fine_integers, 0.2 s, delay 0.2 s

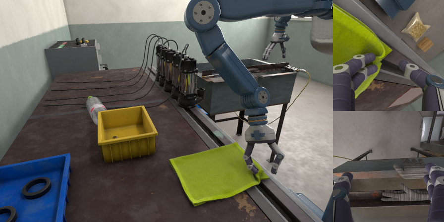R 658 -225 246, 0 0 -100, 0 100 0, 126, tips 0 -75 146, 12 74 147, -12 74 147. L -15 371 40, -46 2 -89, -70 -62 35, 40, tips 0 27 145, 12 -31 147, -12 -27 147. Camera -442 830 511, 87 -26 -42, -29 -96 -2
65826,-22489,24550,-1,-31401,5,12610,0,-7488,14559,1151,7362,14674,-1152,7362,14674,-1526,37116,4007,25894,-12621,-6457,3951,0,2731,14541,1152,-3122,14744,-1151,-2738,14653

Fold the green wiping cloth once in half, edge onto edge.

65868,-22504,24459,-1,-31397,0,12610,0,-7487,14560,1152,7360,14675,-1151,7360,14675,715,38225,6369,26045,-11760,-9014,3674,0,2737,14537,1151,-2631,14672,-1151,-2657,14628
